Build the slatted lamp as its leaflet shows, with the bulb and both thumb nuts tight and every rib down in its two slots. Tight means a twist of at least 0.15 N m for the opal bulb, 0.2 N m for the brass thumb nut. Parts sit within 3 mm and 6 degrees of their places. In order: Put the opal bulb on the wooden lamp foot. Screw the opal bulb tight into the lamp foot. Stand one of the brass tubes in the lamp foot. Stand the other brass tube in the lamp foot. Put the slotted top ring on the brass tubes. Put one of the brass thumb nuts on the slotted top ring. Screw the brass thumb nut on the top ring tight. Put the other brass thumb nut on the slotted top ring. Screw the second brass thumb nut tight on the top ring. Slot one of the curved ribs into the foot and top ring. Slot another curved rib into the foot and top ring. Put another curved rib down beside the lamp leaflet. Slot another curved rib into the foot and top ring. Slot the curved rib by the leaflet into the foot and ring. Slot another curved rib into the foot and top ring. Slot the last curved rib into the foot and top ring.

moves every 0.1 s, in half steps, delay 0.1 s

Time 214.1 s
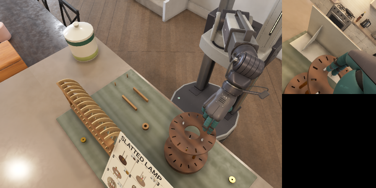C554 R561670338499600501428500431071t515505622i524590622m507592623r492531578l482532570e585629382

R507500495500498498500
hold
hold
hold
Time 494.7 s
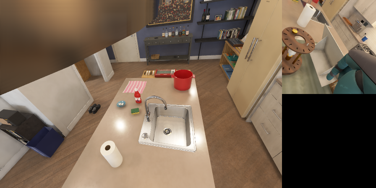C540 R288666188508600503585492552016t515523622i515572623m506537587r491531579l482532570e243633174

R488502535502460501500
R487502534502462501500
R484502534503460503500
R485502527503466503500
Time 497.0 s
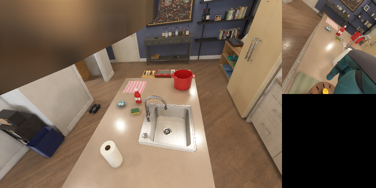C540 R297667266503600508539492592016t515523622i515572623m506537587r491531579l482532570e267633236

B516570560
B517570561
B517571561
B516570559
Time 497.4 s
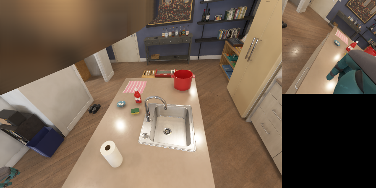C540 R296667319502600508522492597016t515523622i515572623m506537587r491531579l482532570e273633284

B516566556
B515563554
B514558550
B513552544
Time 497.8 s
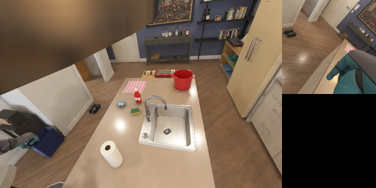C540 R288667366501600508507492599016t515523622i515572623m506537587r491531579l482532570e270633328

B512544538
B510538533
B508529525
B505521518
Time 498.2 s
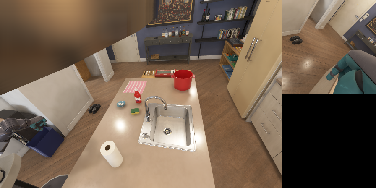C540 R280667392500600508498492600016t515523622i515572623m506537587r491531579l482532570e265633353

B503512510
B502505504
B504504501
B507507500
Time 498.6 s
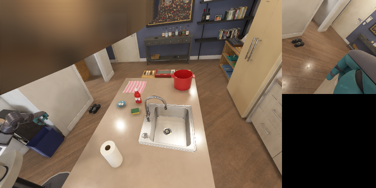C540 R277667399500600508495492600016t515523622i515572623m506537587r491531579l482532570e264633359

B511512500
B516516501
B520520502
B524524502
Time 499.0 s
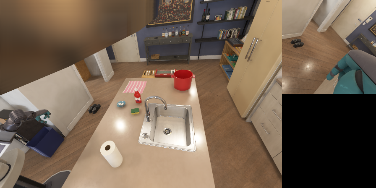C540 R279667406500600508495492600016t515523622i515572623m506537587r491531579l482532570e267634368

B527528502
B531532502
B535536503
B538540503
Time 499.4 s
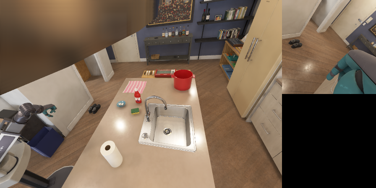C540 R284667423500600509494491599016t515523622i515572623m506537587r491531579l482532570e272634386

B540542503
B544545504
B546547504
B548550504
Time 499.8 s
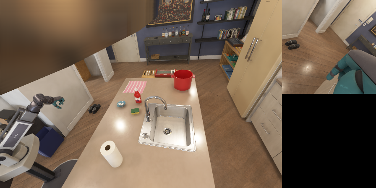C540 R291667448500600508493492599016t515523622i515572623m506537587r491531579l482532570e280633411

B550552504
B550552505
B552554505
B553555504
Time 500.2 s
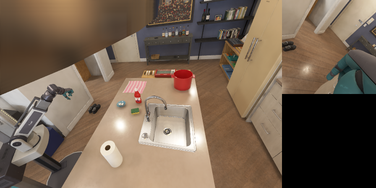C540 R299667478500600508492492599016t515523622i515572623m506537587r491531579l482532570e288633442

B554556504
B553556505
B554556505
B553554504
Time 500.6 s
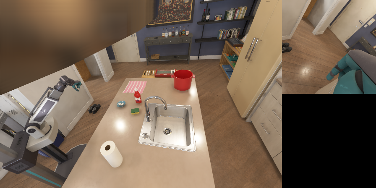C540 R307667511499600508491492599016t515523622i515572623m506537587r491531579l482532570e297633474

B552553504
B550553504
B548551504
B546549504
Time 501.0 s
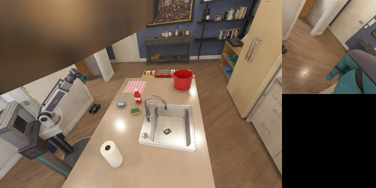C540 R315667542499600508490492599016t515523622i515572623m506537587r491531579l482532570e304633504

B545546504
B542544504
B539540503
B536537503
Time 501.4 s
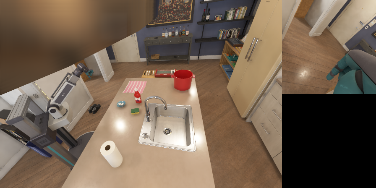C540 R320667569499600508488492599016t515523622i515572623m506537587r491531579l482532570e310633530

B533533503
B529530503
B525526502
B521522501
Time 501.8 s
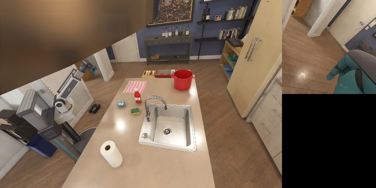C540 R325667588499600508488492599016t515523622i515572623m506537587r491531579l482532570e315633548

B517518501
B513514501
B509509501
B505504501
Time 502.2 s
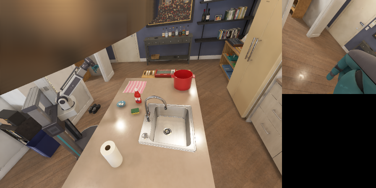C540 R327667598499600508487492599016t515523622i515572623m506537587r491531579l482532570e316633557

hold
hold
hold
hold
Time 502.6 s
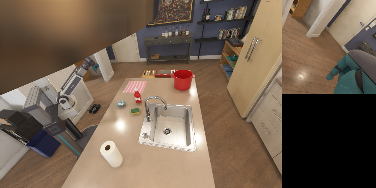C540 R327667598499600508487492599016t515523622i515572623m506537587r491531579l482532570e317633557

hold
hold
hold
B502502500
B505505500
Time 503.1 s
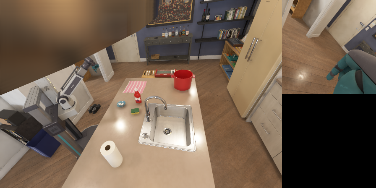C540 R327667598499600508487492599016t515523622i515572623m506537587r491531579l482532570e317633557

B508508500
B511511500
B514514500
B517517500
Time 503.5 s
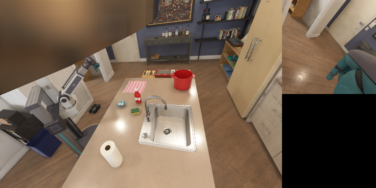C540 R328667604499600508487492599016t515523622i515572623m506537587r491531579l482532570e318633564

B520520500
B523523500
B526526500
B530530500
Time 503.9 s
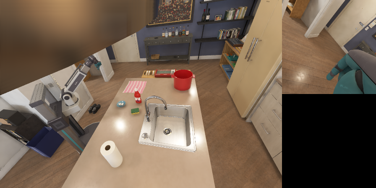C540 R332667617499600508487492599016t515523622i515572623m506537587r491531579l482532570e322633576

B533533500
B535535500
B537537500
B540540500
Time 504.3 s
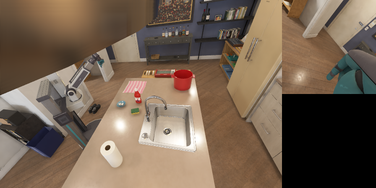C540 R337667637499600508487492599016t515523622i515572623m506537587r491531579l482532570e327633596

B542542500
B544544500
B546546500
B547547500
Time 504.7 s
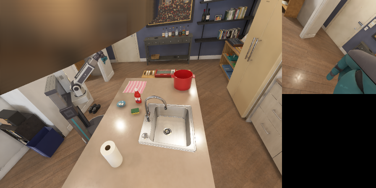C540 R344667662499600508487492599016t515523622i515572623m506537587r491531579l482532570e334633621

B549548499
B550550499
B552552500
B553553500
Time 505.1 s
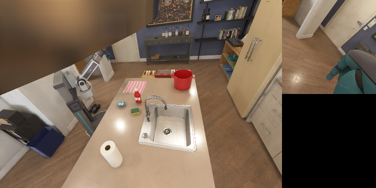C540 R352667690499600508487492599016t515523622i515572623m506537587r491531579l482532570e341633649

B555554500
B555555500
B555556500
B555555500
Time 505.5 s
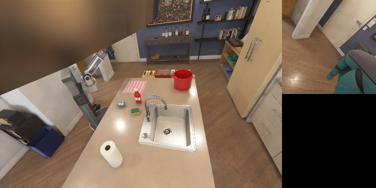C540 R360667722499600508487492599016t515523622i515572623m506537587r491531579l482532570e350633681

B556555500
B555555500
B556556500
B555556500
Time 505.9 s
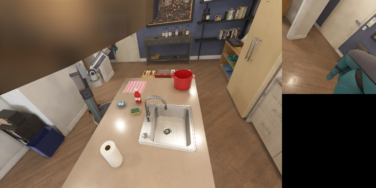C540 R370667757499600508487492599016t515523622i515572623m506537587r491531579l482532570e359633712

B555555500
B553553500
B553552500
B552551500
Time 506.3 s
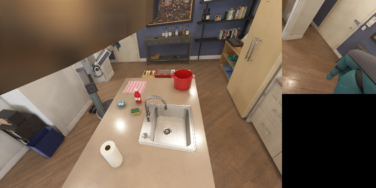C540 R377667784499600508487492599016t515523622i515572623m506537587r491531579l482532570e367633743

B551551500
B548549499
B547547499
B545545500
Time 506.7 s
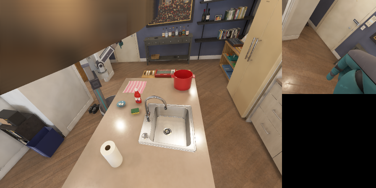C540 R385667813499600508487492599016t515523622i515572623m506537587r491531579l482532570e375633771

B543543500
B542542500
B540539500
B537536500
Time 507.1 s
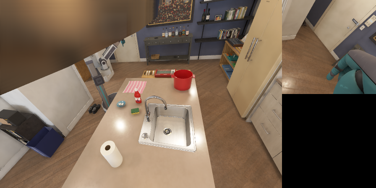C540 R392667839499600508487492599016t515523622i515572623m506537587r491531579l482532570e381633795

B534534500
B531532500
B529529500
B526526500
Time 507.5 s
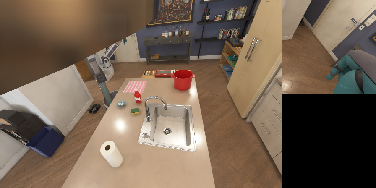C540 R397667857499600508487492599016t515523622i515572623m506537587r491531579l482532570e386633813

B523523500
B520520500
B517517500
B513514500
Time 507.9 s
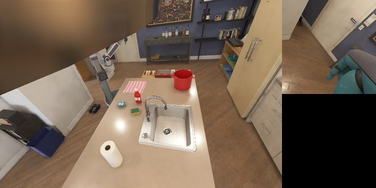C540 R400667867499600508487492599016t515523622i515572623m506537587r491531579l482532570e389633825

B510510500
B507507500
B504504500
B502503499
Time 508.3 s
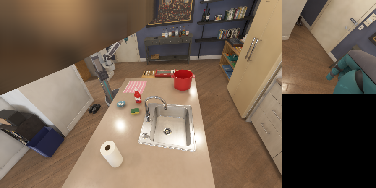C540 R401667871499600508487492599016t515523622i515572623m506537587r491531579l482532570e390633830

B504506496
B508513491
B512520486
B516527481
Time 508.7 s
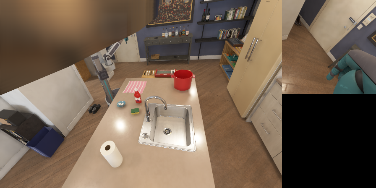C540 R403667874499600509490491599016t515523622i515572623m506537587r491531579l482532570e392634834

B521534476
B525540472
B528546468
B531551465
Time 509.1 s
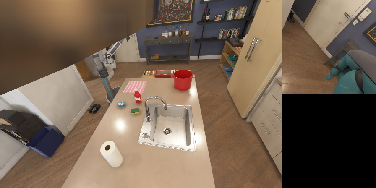C540 R413667886500600509499491600016t515523622i515572623m506537587r491531579l482532570e397634845

B534555462
B536557459
B539561457
B539562457
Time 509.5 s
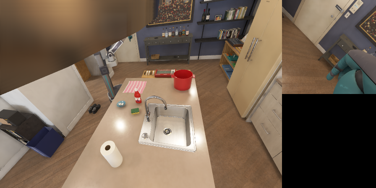C540 R426667901501600508511492599016t515523622i515572623m506537587r491531579l482532570e406634861

B539562456
B539561456
B539560457
B537559459
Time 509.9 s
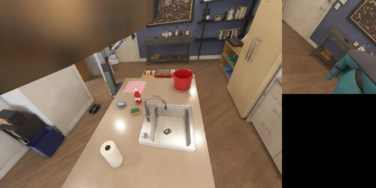C540 R440667913502600508522492597016t515523622i515572623m506537587r491531579l482532570e417633877

B535556461
B532551464
B529547467
B525541471
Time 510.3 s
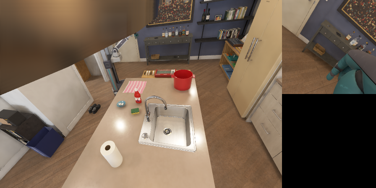C540 R455667923503600508532492594016t515523622i515572623m506537587r491531579l482532570e428633890

B522535475
B518529480
B513522485
B508514490
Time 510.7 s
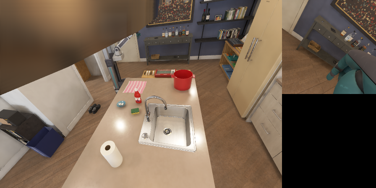C540 R465667928503600508538492592016t515523622i515572623m506537587r491531579l482532570e435633896

B504507495
hold
hold
hold
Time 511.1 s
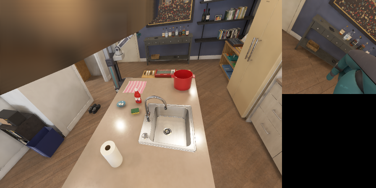C540 R466667928503600508539492592016t515523622i515572623m506537587r491531579l482532570e436633897

hold
hold
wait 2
B500502499
B500505496
